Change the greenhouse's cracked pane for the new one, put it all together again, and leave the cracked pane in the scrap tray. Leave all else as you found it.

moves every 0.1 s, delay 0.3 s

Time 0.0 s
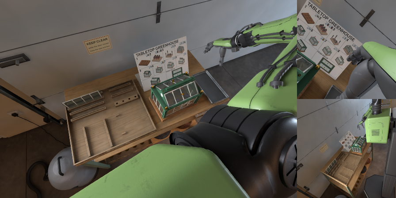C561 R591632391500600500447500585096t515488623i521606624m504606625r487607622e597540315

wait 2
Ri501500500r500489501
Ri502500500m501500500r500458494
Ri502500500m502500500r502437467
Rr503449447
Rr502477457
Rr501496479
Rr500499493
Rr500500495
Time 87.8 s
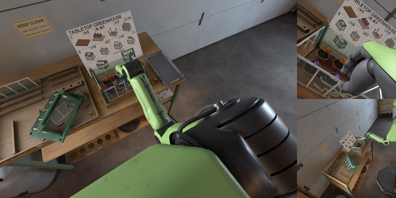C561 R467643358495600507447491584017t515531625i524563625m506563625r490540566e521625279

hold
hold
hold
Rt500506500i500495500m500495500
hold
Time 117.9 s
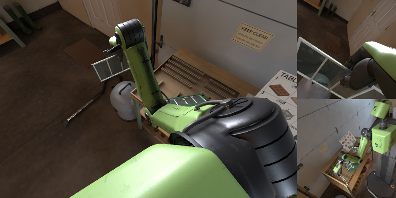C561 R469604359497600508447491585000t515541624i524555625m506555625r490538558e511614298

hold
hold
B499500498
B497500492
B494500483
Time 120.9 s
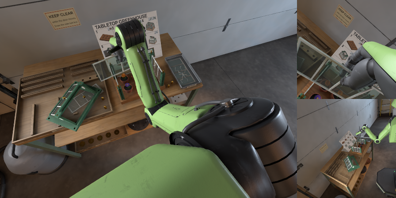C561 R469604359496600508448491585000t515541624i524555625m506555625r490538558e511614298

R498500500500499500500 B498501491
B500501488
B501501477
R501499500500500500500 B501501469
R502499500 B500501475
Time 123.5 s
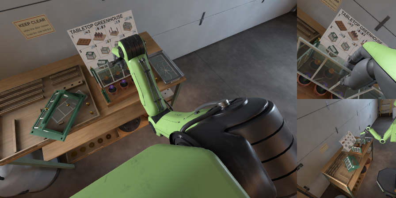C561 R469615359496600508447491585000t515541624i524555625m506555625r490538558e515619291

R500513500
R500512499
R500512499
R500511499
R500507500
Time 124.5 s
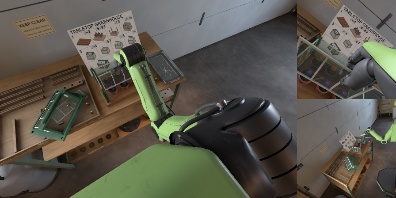C561 R469623359496600509447490585000t515541624i524554625m506555625r490538558e517622288

R499493500
R499494500
hold
hold
hold
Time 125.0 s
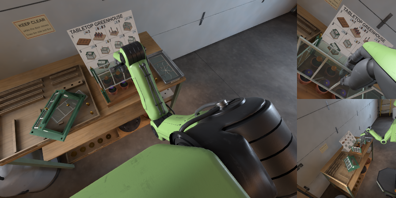C561 R469621358496600508447491585000t515541624i524555625m506555625r490538558e516621288

R501500500
R501501500501499499500
R501502500
R500503500
R500506500
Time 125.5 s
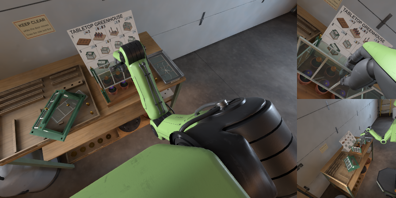C561 R469621359497600509447491584000t515541624i524555625m506555625r490538558e517621288

R500508499
R500506499
hold
hold
R500497500
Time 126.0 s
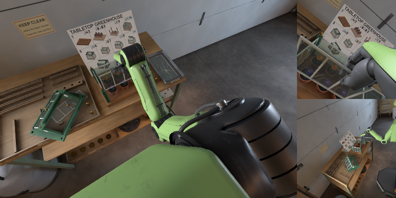C561 R469624359497600509446491584000t515541624i524555625m506555625r490538558e518622287

R500493500
R500491500
R500492500
hold
hold
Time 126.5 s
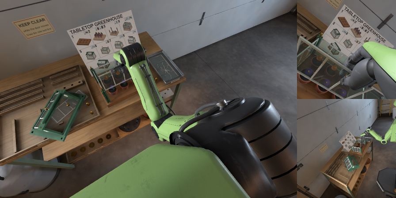C561 R469622359497600509446491584000t515541624i524555625m506555625r490538558e517621288

hold
R499499502499501500500
R499499503
R499499502500501501500
R500501501
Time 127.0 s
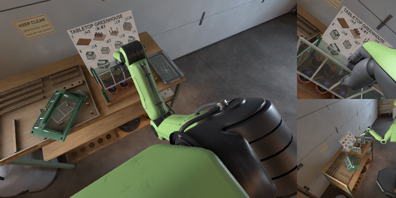C561 R469621359497600508447491584000t515541624i524555625m506555625r490538558e516621289

R500506500
R500510500
R500508499
hold
hold
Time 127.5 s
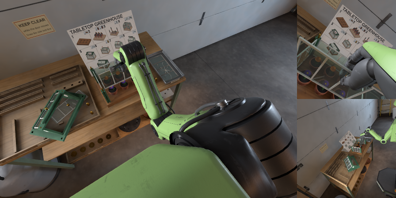C561 R469623360496600508448491585000t515541624i524555625m506555625r490538558e517621289

hold
R500512500
R500525500
R500531500
R499531500
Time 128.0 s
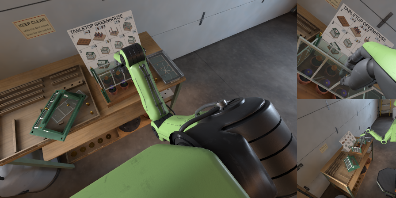C561 R469626360496600508448491585000t515541624i524555625m506555625r490538558e518622287

R499532500
R500532500
R500530499
R500526499
R500520499
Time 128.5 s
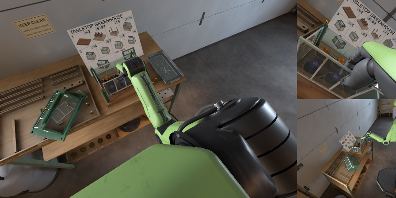C561 R469641360496600508448491585000t515541624i524555625m506555625r490538558e521624281

R500514500
R500507500
R500502500
hold
hold
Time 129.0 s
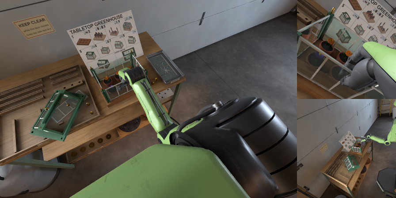C561 R469653360496600508448491585000t515541624i524555625m506555625r490538558e524626277

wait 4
R500501500t501506498i499497499m500497499
Rt500499500i500499500m500499500
Rt500498500i500502500m500502500
Rt500498500i500503500m500503500
Rt500497500i500504500m500504500
Rt500492500i500508500m500508500r500501502
Ri500506500m500506500r500501504
Rr500502506
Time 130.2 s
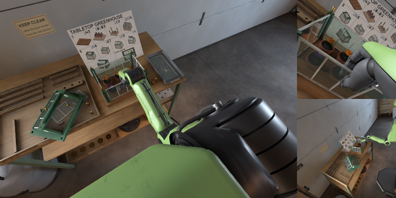C561 R469653360496600508448491585003t515539624i524557626m506557625r490538558e524626277

hold
Rt500499500r500501503
R500493500r500501502
R500482500
R500476501
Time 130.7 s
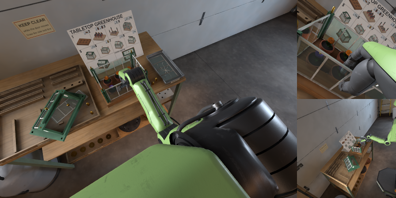C561 R469653360496600508448491585017t515531624i524563626m506564625r490540564e524626277

R500476500
R499482500
hold
hold
R500500500
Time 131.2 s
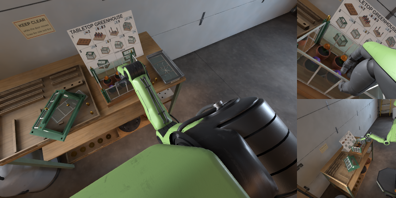C561 R469643360496600508448491585018t515531624i524563626m506564625r490540566e522625279

hold
Rt500498500i500502500
Rt500490502i500512503m500507502r500499505
Rt500475502i499525502m500521502r499501525
Rt500465500i498536499m499534501r497527550
Rt500467496i497529496m498534498r496554550
Rt500480496i498517496m498523497r498563528
Rr500537506
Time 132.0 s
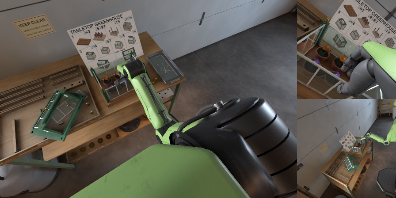C561 R469642360496600508448491585038t515520626i524576628m506572627r490539574e522625280

Rr501518498
Rm500501500r500507499
hold
R500494500t500513501i500495500m500491500r500492499
R500483500t500518501i500490500m500487500r500489500
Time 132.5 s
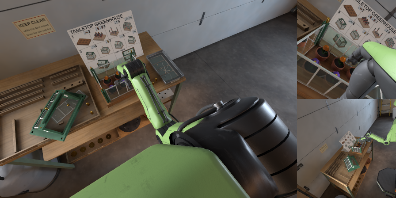C561 R469642360496600508448491585096t515488623i521602625m504606625r487603622e522625280

R500475500t500516501m500488500r500489500
R500474500t500514500i500495498m500488500r500488500
R500480500t500514500i500493499m500488500r500489500
Rt500513500i500489500m500488500r500489500
R500498500t500511500i500488500m500488500r500488500
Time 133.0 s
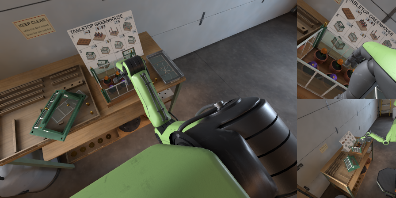C561 R469636360496600508448491585074t515504624i521592626m504595625r487595622e521624282

Rt500509500i500488500m500488500r500488500
Rt500508500i500488500m500488500r500488500
Rt500507500i500488500m500489500r500489500 B500500502
Rt501505499i500496499m500498500r500495500 B500500511
Rt500499500i500498500m500499500r500498500 B500500525
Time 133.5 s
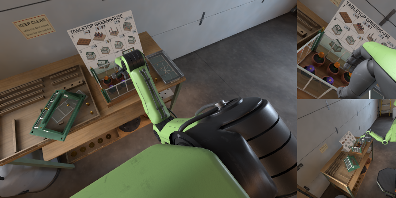C561 R469631360496600508448491585037t515523624i521576626m504574625r487575622e519623284

R498500499t500504499i500496499m500498499r500498500 B500500540
Rt502519494i499486497m500492498 B500500553
Rt500501500i500497500m500497500 B500500563
R499500500t501509498i500495499m500497500 B500500570
Rt499490503i500505502m500502501 B500500574
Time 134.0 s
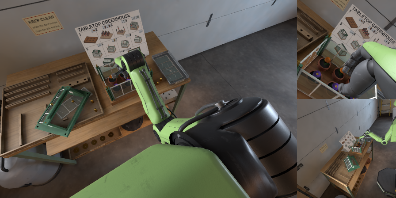C561 R468631360496600508448491585022t515529624i521566625m504567625r487566622e517623285

B500500574
Rt499492502i500504501 B500500571
B500500565
B500500556
B500500544
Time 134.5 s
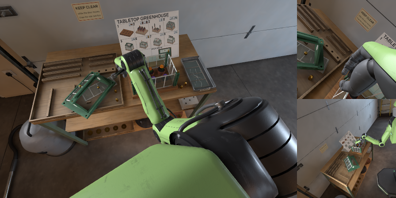C561 R468631360496600508447491585018t515531624i521564625m504565625r487565622e517623285

R501500500 B500500531
B500500516
R501500500
hold
hold
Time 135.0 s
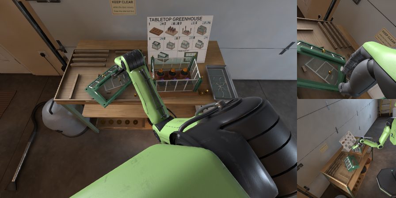C561 R469631360496600508448491585021t515529624i521565625m504565625r487565622e519623285

hold
hold
R500500505498505503500
R501500509497510505500
R502503513496513507500
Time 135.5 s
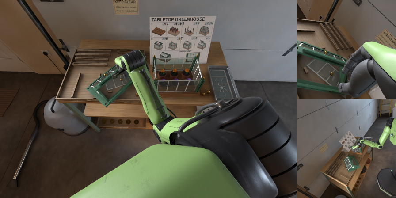C561 R469631360496600508448491585021t515529624i521565625m504565625r487565622e519623284

R501507514495515508500
R501510515495516509500
R502511514495516509500
R502511514495515509500
R502511514496515509500
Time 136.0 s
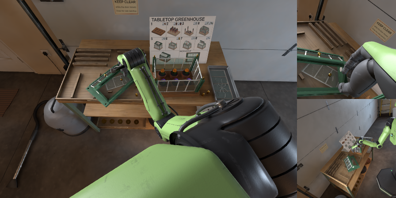C561 R468633365486599503467493594021t515529624i521565625m504565625r487565622e521622288

R502512515496515510500
R502512514496515510500
R502512514496515510500
R502512514496515510500
R502512513495515510500
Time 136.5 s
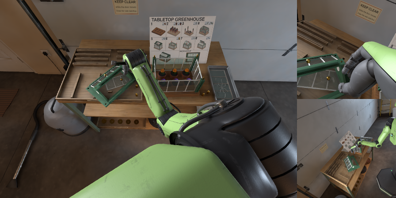C561 R469639373469595500496499600021t515529624i521565625m504565625r487565622e523621291

R503512513495515510500
R503512513496515510500
R502513513496515510500
R502513513496515510500
R502513513496515511500
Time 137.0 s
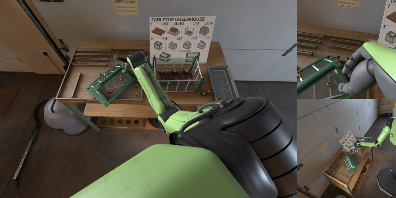C561 R468645379454589502520508598021t515529624i521565625m504565625r487565622e524620293

R502514513496515511500
R502515513496514510500
R502515510497511508500
R502514508498509506500
R502509504499505504500
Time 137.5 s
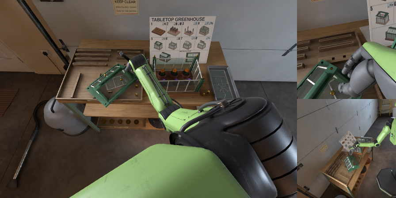C561 R468653387438577511545524586021t515529624i521565625m504565625r487565622e524619296

R501503502
hold
hold
R495506504499499500500
R489513508
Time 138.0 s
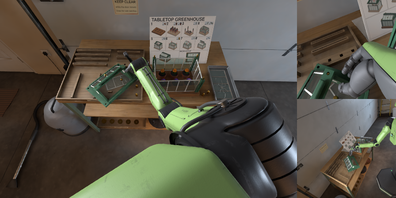C561 R469657390433573516552530580021t515529624i521565625m504565625r487565622e524618297

R488515509499499500500
R490513509499499500500
R491511508
R493509507500499500500
R496506504
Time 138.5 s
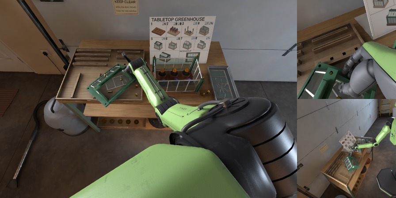C561 R465662393433573514550531581021t515529624i521565625m504565625r487565622e520615301

R499502501500500500500
R501500500
hold
Rt500504500i500496500m500496500r500495500
Rt500505500r500494500
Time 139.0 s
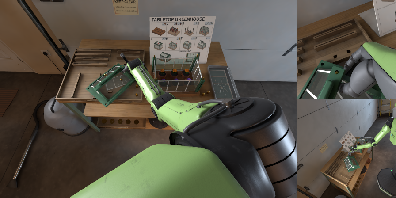C561 R462666395432573513549532581021t515529624i521565625m504565625r487565622e517613303

Ri500496500m500496500r500494500
Rt500504500i500495500m500495500r500494500
Rt500504500r500496500
Rt500499500i500495500m500495500r500499499
Ri500495500m500501500
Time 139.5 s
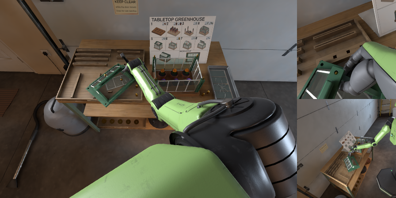C561 R462666395432573513549531581013t515533624i521561625m504561625r487560622e517613304

Rt500502500i500498500m500499500r500498499
Rt501514496i500496498m500497498
Rt502525491i499490495m501493497r501497499
Rt504531487i499486493m501491496r501496498
Rt504529488i499486494r501495498
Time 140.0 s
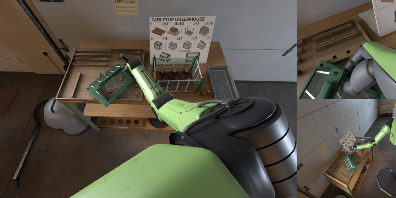C561 R462665396433573513549531581008t515534625i521556625m504558625r487558622e517613304

Rr500496498
hold
hold
hold
hold
hold
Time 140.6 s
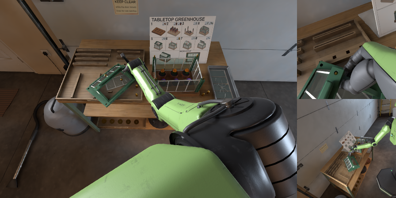C561 R463666396433573513549531581007t515535624i521555625m504558625r487558621e517613304

R496499498
hold
hold
hold
Rt505528488
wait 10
R496499498
hold
hold
hold
R497496498501501502500
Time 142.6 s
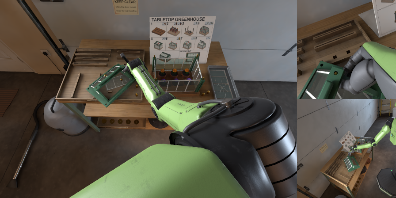C561 R462665395433573513549531581007t515535624i521555625m504558625r487558621e517613303

R497491498503501503500
R497485498
R497481498501500502500
R497478498
R497478498500500501500
R497484498
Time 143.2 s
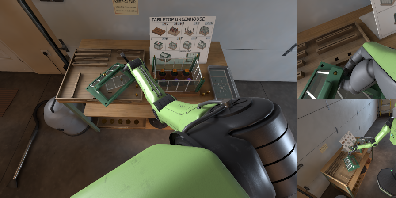C561 R462661396431571516549530582007t515535624i521555625m504558625r487558621e519615302

hold
hold
hold
hold
hold
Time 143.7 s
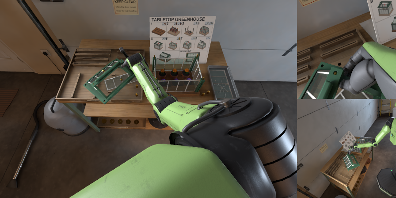C561 R463654395431571516549529582007t515535624i521555625m504558625r487558621e519615301

R496499498
R496499498499500502500
hold
hold
hold
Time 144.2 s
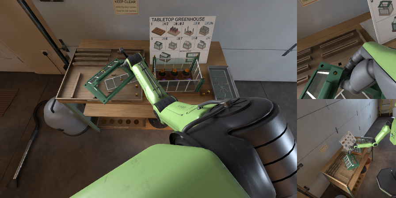C561 R462654395431570516549529582007t515535624i521555625m504558625r487558621e519615301

R506487497498502501500
R516473496498505501500
R524466495499507502500
R528467494499508502500
R529467494498509502500
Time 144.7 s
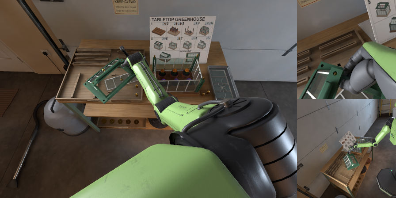C561 R465650395431570518551530580007t515535624i521555625m504558625r487558621e520615301

R529468494498510501500
R529468494498511502500
R530468494498512502500
R531468494498513502500
R531470494498513501500
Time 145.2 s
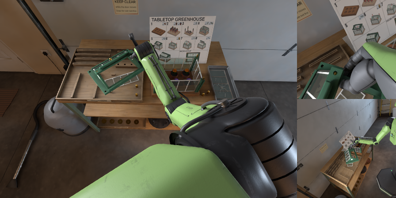C561 R483631393435570530566531569007t515535624i521555625m504558625r487558621e533617301

R528477495498512501500
R522484496499510501500
R512492497499506502500
hold
hold
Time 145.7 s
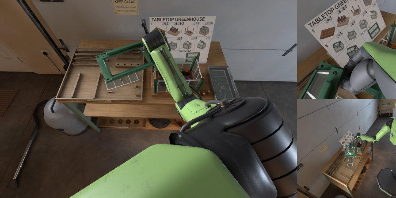C561 R499618391443570543579532552007t515535624i521555625m504558625r487558621e543614305

hold
B500500497
B500500485
B500500469
R499500499 B500500453
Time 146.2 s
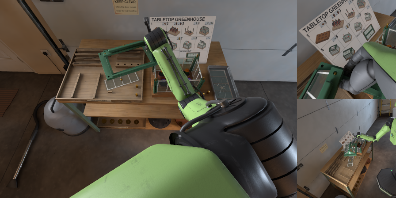C561 R500617391444570544580533550007t515535624i521555625m504558625r487558621e544614305

R500500499 B500500441
Re500501499 B500500433
R499499498e499504500 B500500430
R498500498500500501500e497509504 B500500431
B500500436
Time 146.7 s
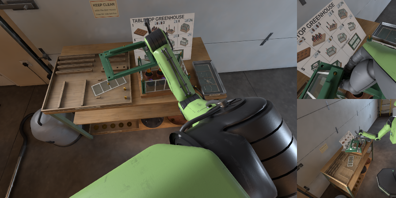C561 R501620391444570544580533550007t515535624i521555625m504558625r487558621e544614304

B500500445
R496499499 B500500458
B500500473
hold
R495500499
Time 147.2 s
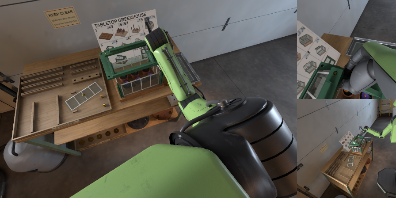C561 R501618391444570544580532550007t515535624i521555625m504558625r487558621e542614305

hold
hold
hold
R500500499
R500508500500499501500
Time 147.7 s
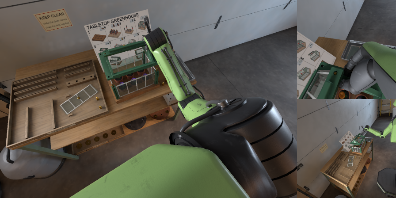C561 R500618391444570544580533550007t515535624i521555625m504558625r487558621e544614305

R498516500501497501500
R497519500500497501500
R497515499500497501500
R497509499
hold
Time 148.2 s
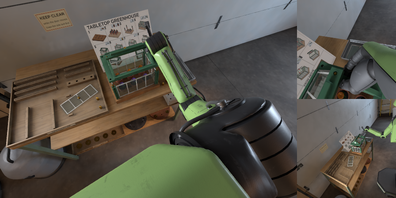C561 R501623392444570543579531552007t515535624i521555625m504558625r487558621e545615302

hold
hold
R496502499
R495505498500499503500
R496508498
